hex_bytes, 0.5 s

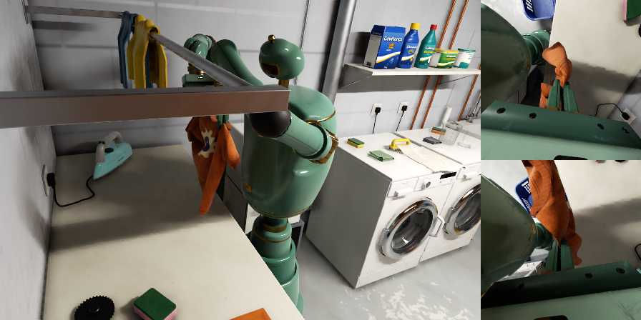R -110 358 1130, 18 91 -38, -91 0 -42, 3. L -28 351 960, 0 100 -1, -91 0 -42, 5. Base. Camera 1638, 4 44 90, 100 -9 0

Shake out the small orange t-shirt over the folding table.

7A76118CE800800800F997EB6578E37F87E17FCF5C800800800
